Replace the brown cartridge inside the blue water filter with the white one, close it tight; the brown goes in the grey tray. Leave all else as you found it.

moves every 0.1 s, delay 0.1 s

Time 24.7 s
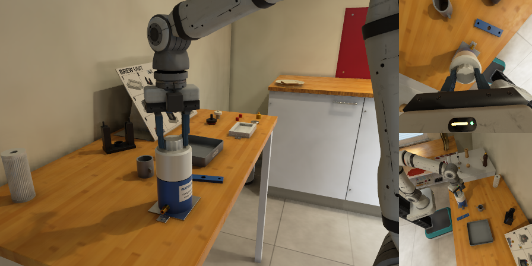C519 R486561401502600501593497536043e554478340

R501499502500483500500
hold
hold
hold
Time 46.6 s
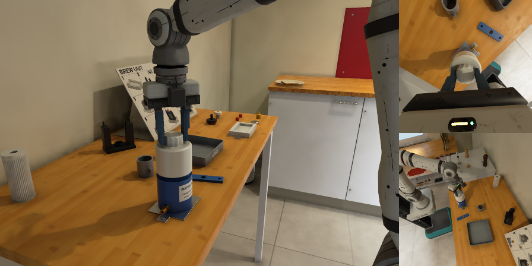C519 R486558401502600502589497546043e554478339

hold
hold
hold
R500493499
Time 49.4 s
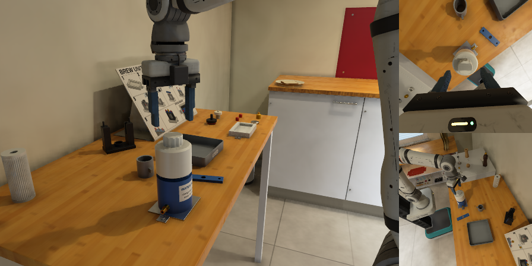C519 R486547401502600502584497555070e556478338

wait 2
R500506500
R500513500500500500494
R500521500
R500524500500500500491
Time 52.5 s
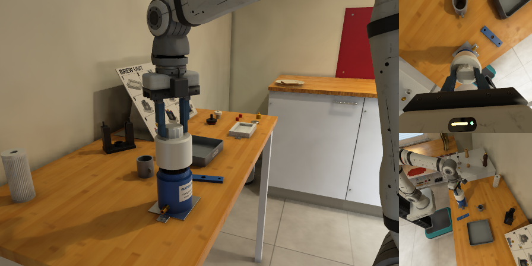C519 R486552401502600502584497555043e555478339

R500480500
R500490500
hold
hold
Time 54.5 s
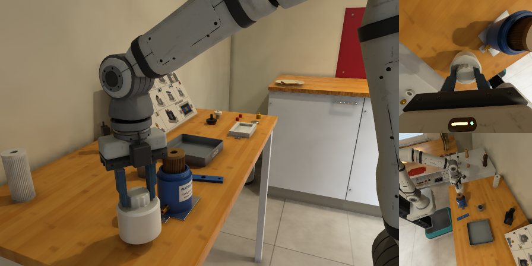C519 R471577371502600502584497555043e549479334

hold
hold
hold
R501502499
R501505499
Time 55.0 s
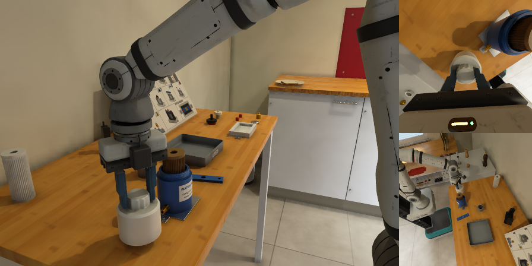C519 R471577371502600502584497555043e548479334

R500508499
R499509500
R500508500
R500506500500500500521
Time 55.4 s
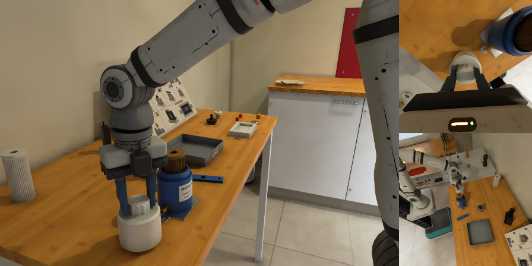C519 R471581371502600502584497555043e547479334

R500504500
hold
hold
hold
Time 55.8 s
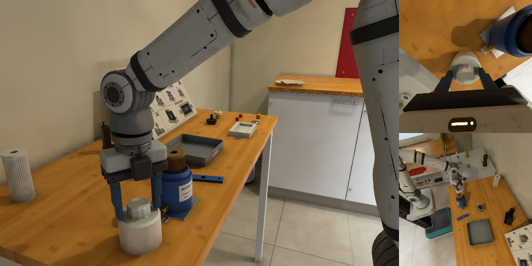C519 R471583371502600502584497555064e546479335

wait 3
R501493500
R501484501500501500505
R503471505
R505463512500501500500
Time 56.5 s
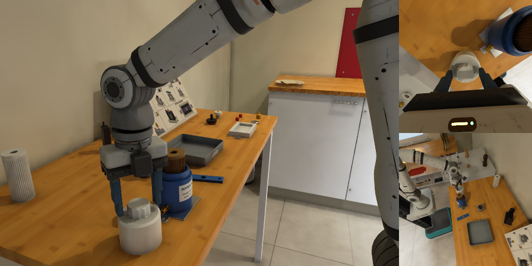C519 R471579371502600502584497554067e548479334

R511462523500502500500
R516467533500502499504
R520475540
R521482542500501500505
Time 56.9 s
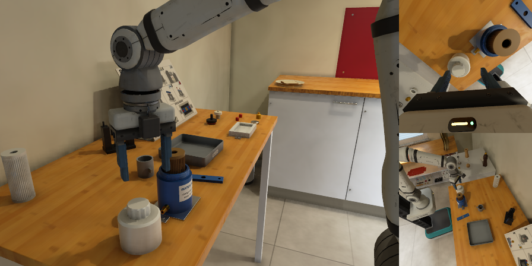C519 R475564380502600502585497552073e553477334

R521487542
R520490540501501500500
R513497529501501499500
R507503517
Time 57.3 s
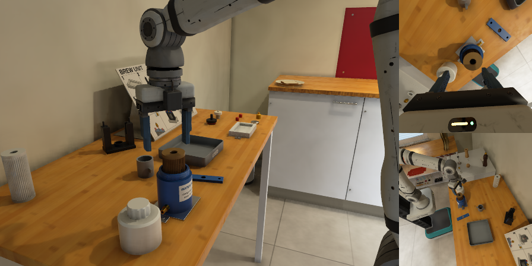C519 R484558397502600502586498551078e555478338

R502504507500501500500
R501502502500501500505
R500501500
hold
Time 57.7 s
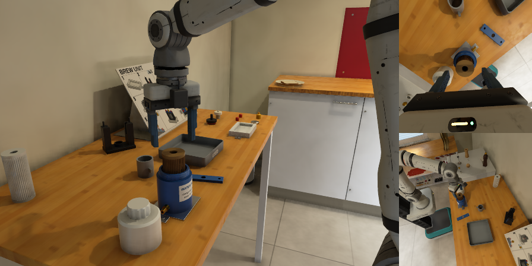C519 R486559402502600502586497550078e554478340

hold
R500500500500500500497
hold
hold
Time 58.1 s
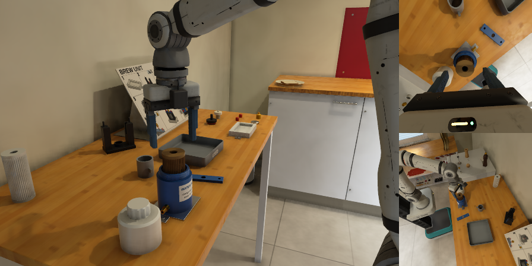C519 R486559402502600502586497550082e554478340

R500508499
R500516499500500500495
R499524499
R499527500500500500496
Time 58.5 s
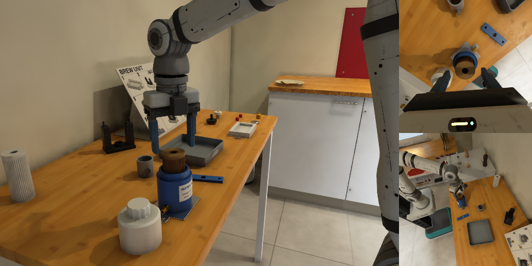C519 R486564401502600502586497550075e553478340

R500523500
R500516500
R500507500
R500502500
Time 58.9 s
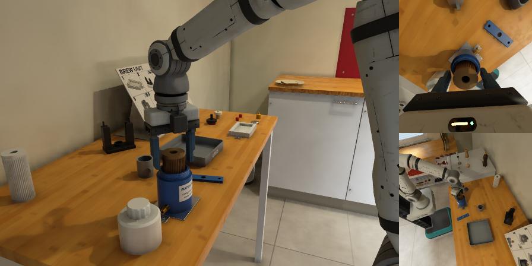C519 R486573401503600502586497550071e551479342

hold
R501500500500500500460
R500500500500500500460
R500500500500500500460
R500500500500500500460
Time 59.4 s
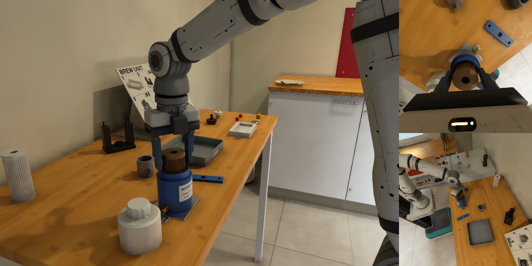C519 R486573401503600502586497550059e551479342

R500500500500500500460
R500499500500500500490
R500496500500500500490
R500490501500500500490
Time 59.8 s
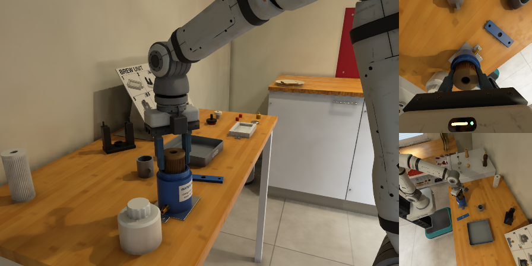C519 R486573401503600502586497550051e551479342

R500478501
R500465500
R500456499
R500454499
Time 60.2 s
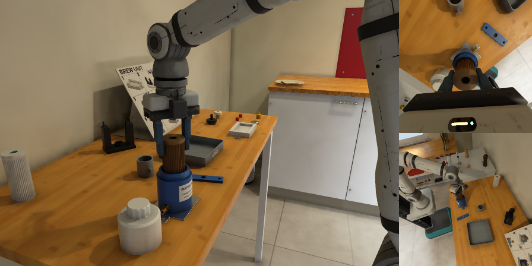C519 R486562402503600502586497550051e553479341

R500461499
R500473499
R500485500
hold
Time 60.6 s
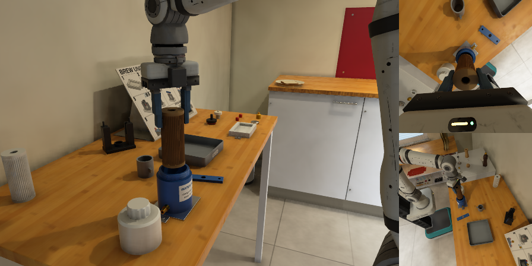C519 R486548401503600502586497550051e555478338

hold
hold
R501496505500501500500
R502493512500502500500
R503496526500504500500
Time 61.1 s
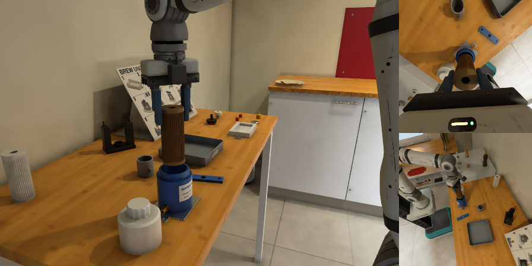C519 R486547402503600502587497550051e555478339

R504503539500506500500
R504507548500506500500
R505508551501506500500
R505509551501506500500
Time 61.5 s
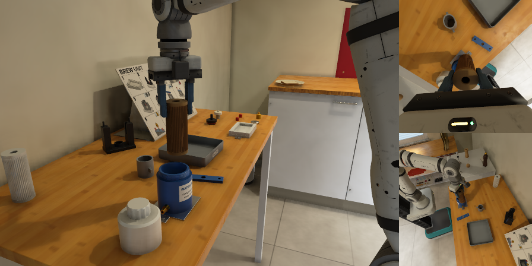C519 R487547417503600501590497543051e551481347

R506511551501506500500
R506512551500506500500
R507511551500506500500
R506510551501506500500
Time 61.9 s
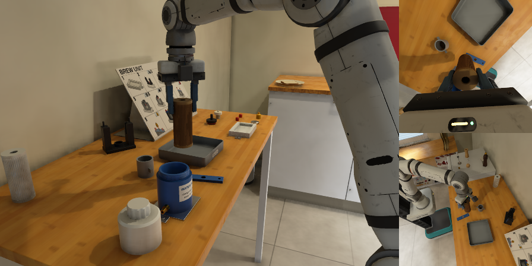C519 R490551438503600501594497535051e545488362

R505510551501506500500
R504511550501507500500
R504513549500507500500
R503516545500506500500
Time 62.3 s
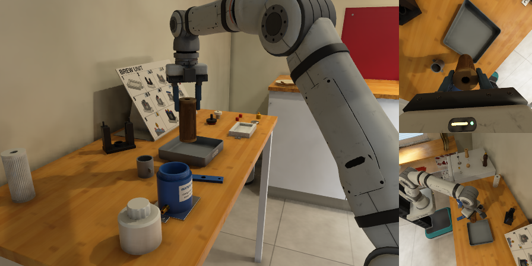C519 R492556460503600501596497526051e540499379

R502519539501506500500
R502518525501505500500
R502514511
R501507502
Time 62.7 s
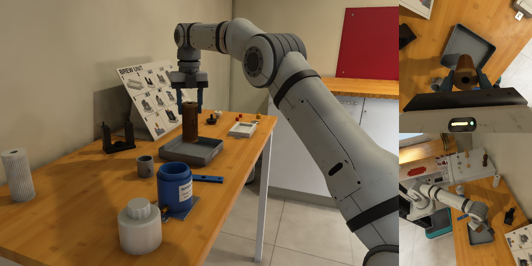C519 R493564476503600501598497518051e537514393

R500503500500501500500
hold
hold
hold
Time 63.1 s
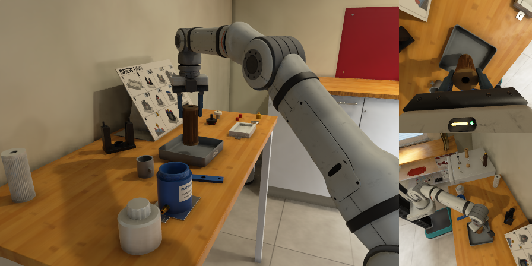C519 R494566477503600501599497517051e537515393

hold
hold
R501507499
R501514499
R501518500
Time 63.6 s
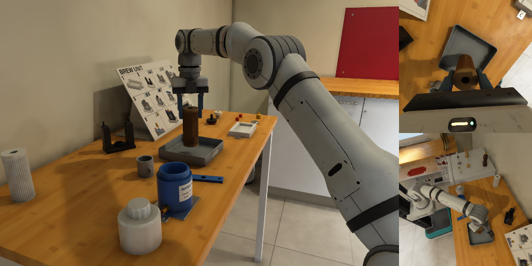C519 R494568477503600501599497517051e537514393

R500518500
R500516500
R500512500500500500526
R501506500
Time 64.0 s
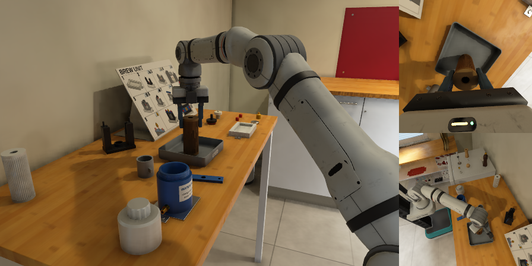C519 R494575477503600501599497517051e537514393

hold
R500504500500500500500
hold
hold
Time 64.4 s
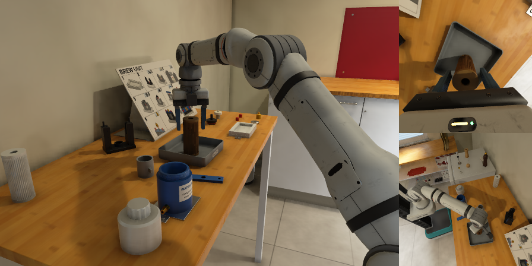C519 R494577477503600501599497517073e537514393

hold
hold
R501491500500499500500
R500481500500497500500
R496468499501495500500
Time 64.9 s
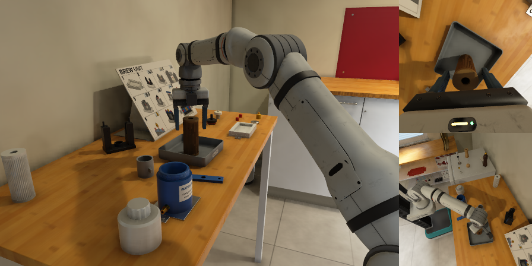C519 R494575477503600501598497517077e537514393

R490462495501493500505
R476469485503491501500
R464483475505490501500
R457494469506491502500
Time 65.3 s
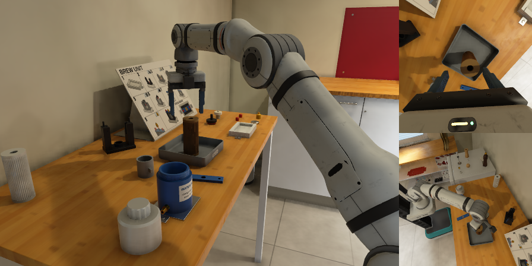C519 R489562474502600504596497527082e535513391

R456500468506492502500
R456501468506493502500
R454501467506492502500
R454501468506492503500
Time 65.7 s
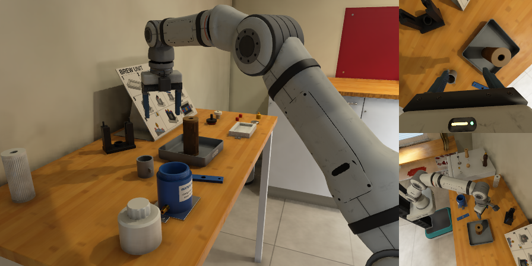C519 R470561461499599513592496538082e530505379

R456502468506492503505
R457500468506492504500
R456499468505492504503
R456500468505492503500
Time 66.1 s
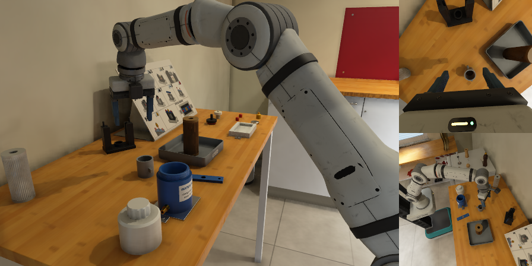C519 R451561447493598521587496548084e525502370

R455501468506492503500
R456501467506492504500
R457501468505492505500
R456502468505492504500
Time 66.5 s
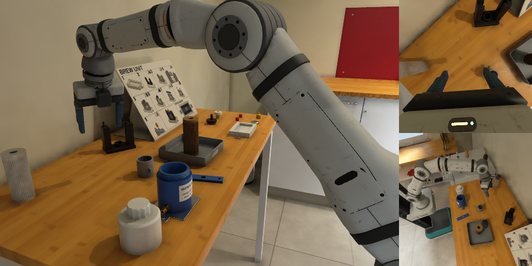C519 R432561433486595528581495558085e518502362

R454502468505492504504
R453502467505492505500
R454501468505492505505
R456500468504493505500
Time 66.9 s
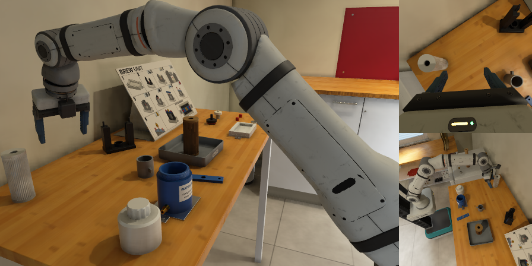C519 R410562418475591533573496568090e509506355

R460500470504493504500
R471500477503494503500
R482500485502496503500
R491500494
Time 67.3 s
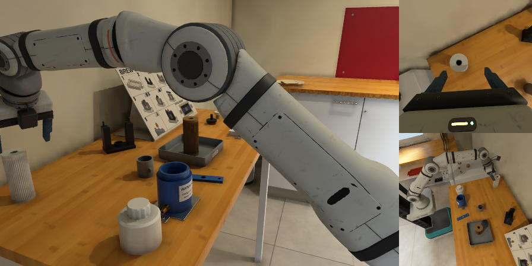C519 R396562407468588535568495573090e503510352

R496499498
hold
hold
hold
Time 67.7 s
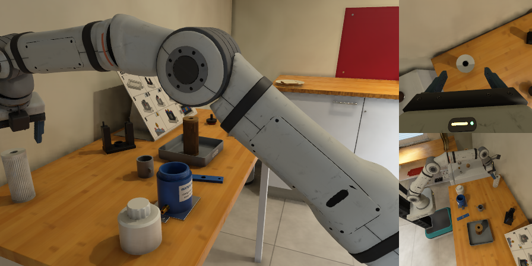C519 R394562406466587535567496574090e502511351

hold
R499504501500500500503
R496509504500500500493
R492518508
R489524511500500500488
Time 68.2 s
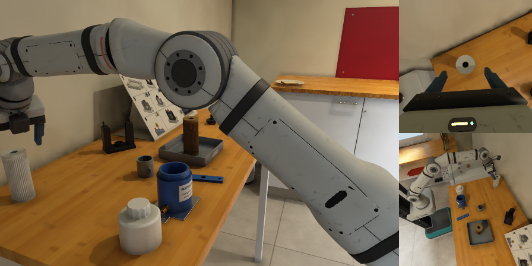C519 R392564407466587535567496574090e501512351

R490523511
R492518508500500500483
R495512505
R497509503
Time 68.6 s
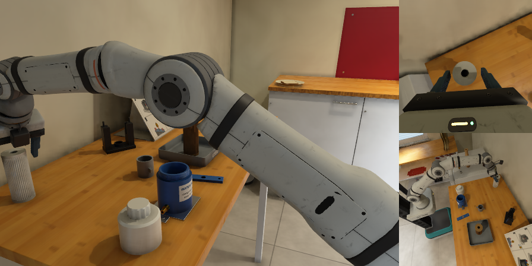C519 R389573411467588535567496574073e497520354

R499505502
hold
hold
R500499500500500500460
R500499500500500500460
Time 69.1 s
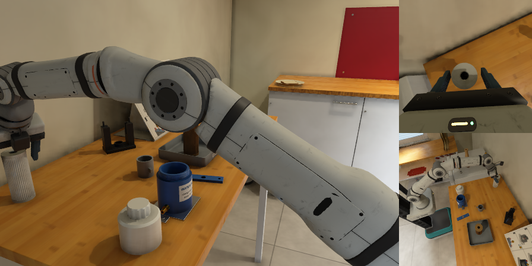C519 R388575411467588535567496574073e496521355

R500500500500500500460
R500500500500500500460
R500500500500500500460
R500500500500500500490
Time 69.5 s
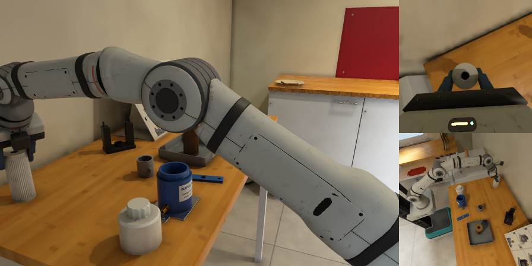C519 R388575411467588535567496574052e496522355

R501498499500500500490
R502492499500500500490
R504482499
R507467498
R509457497
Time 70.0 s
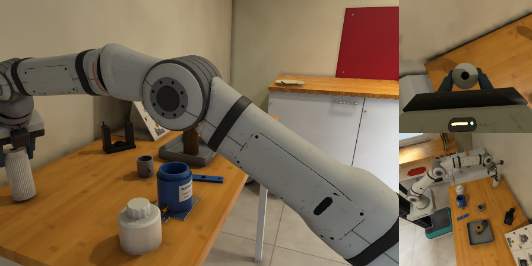C519 R389572411467588535567496574052e496520355

R508462497
R505475498
R502489499
hold
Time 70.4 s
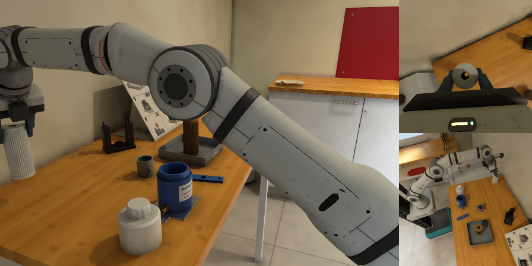C519 R392558410467588535567496574052e499517354

hold
hold
R507498499
R517496499500502500500
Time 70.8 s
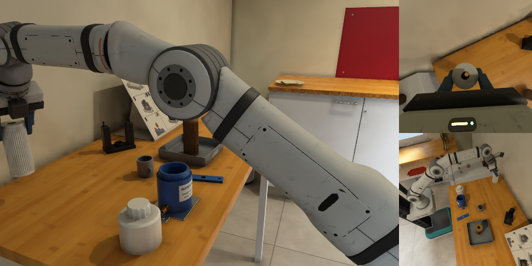C519 R392557410467588535567496574052e499517354

R531493498500504501500
R542493498500506500500
R550491497500506500500
R552491497500506500500
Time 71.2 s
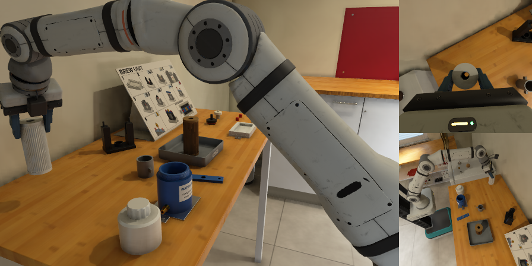C519 R406555409468587537571496570052e509504351

R553491495500507499500
R553492495500507499500
R554492496500507499500
R555491497500507500500
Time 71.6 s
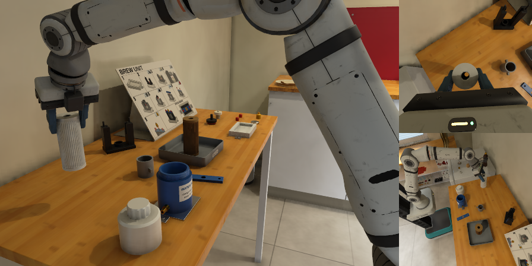C519 R428551408472587540578496563052e528489344

R554490496499507500500
R553491495499507499500
R552492495500507499500
R552492495500507499500
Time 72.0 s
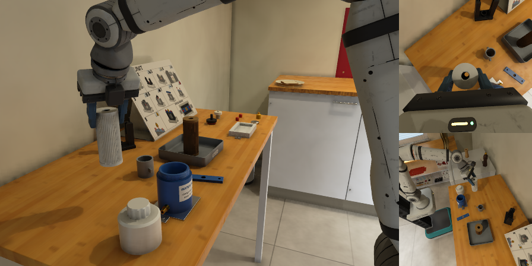C519 R451548406476587542583496555052e545480338

R553490495500507499500
R553491495500506499500
R551495495500507500500
R547499496500507500500
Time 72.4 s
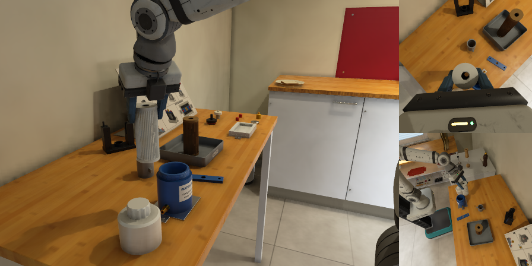C519 R473545404480587545588496547052e562476329

R532504498500506499500
R516508499500504499500
R504508500
hold
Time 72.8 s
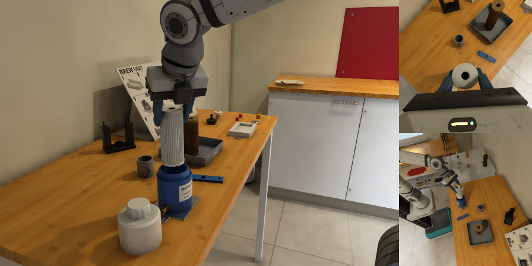C519 R485547403484587546591496540052e571475324

hold
R500499500
hold
hold
R500504500
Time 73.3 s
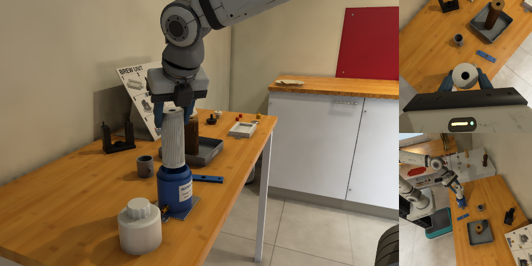C519 R485547403484587546591496540052e571475324

R500509500
R500511501
R500513500
R500520500
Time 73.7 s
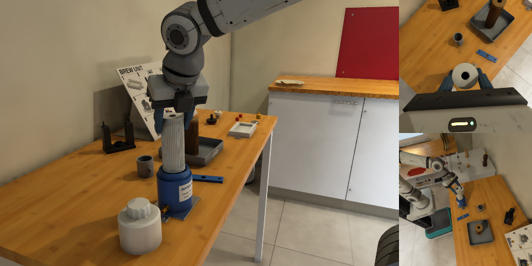C519 R485551403484587546591496540052e571475324

R499527500
R500533500
R501533499
R501526499
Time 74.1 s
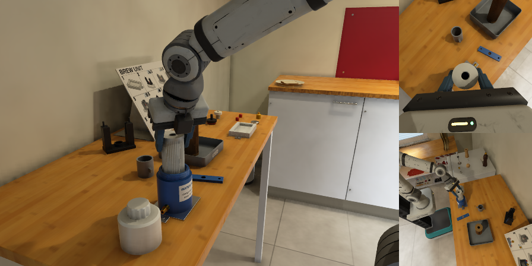C519 R485565403484587546591496540052e566475327

R500517499
R500512499
R500510500500500500523
R500506500
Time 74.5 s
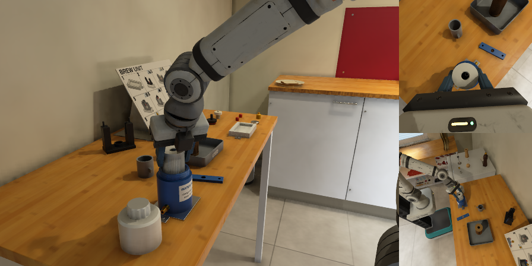C519 R485571403484587546591496540052e564475328

R500502500
hold
hold
hold
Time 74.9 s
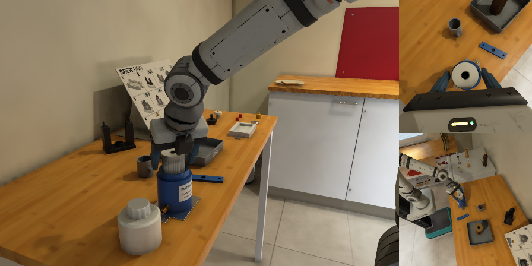C519 R485572403484587546591496540075e564475329

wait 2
R500492500
R499481500499499500500
R498465497498497500500
R496457491497495498503
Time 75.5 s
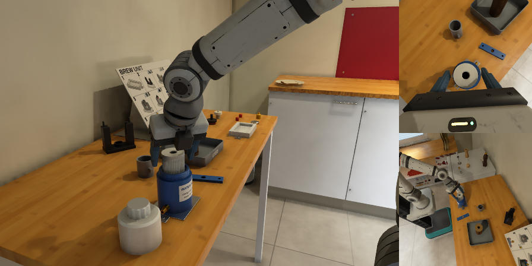C519 R485568403484588546591496541075e565475328

R489472475491495495500
R482497460486495493500
R478515453483496491495
R479521452482496491493
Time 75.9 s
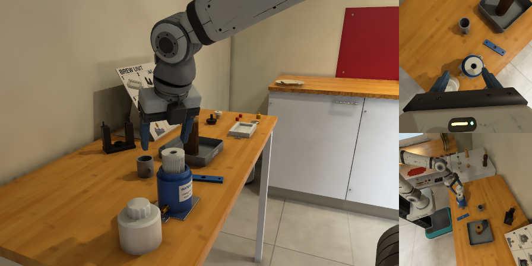C519 R480558393486593534588496547078e567475326

R480522455482496491500
R482522461483496491500
R488519473487497493500
R494515485492499495500
